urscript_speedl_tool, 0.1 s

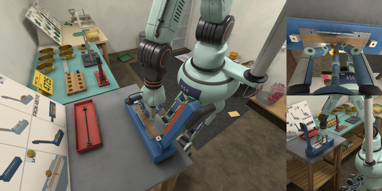R 27 424 357, -1 100 0, 1 0 100, 17, tips 0 -16 145, 15 4 145, -12 13 145. Base. Camera 498, -1 67 74, 100 2 0

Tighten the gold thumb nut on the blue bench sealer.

speedl(in_tool([0.002, -0.004, 0.000, -0.03, -0.01, 0.10]), a=5)
rq_move(172)
set_thumb([0.000, 0.000, 0.010])
set_index([-0.011, 0.003, 0.020])
set_middle([-0.006, -0.009, -0.009])
set_base([0.000, 0.000, 0.00])
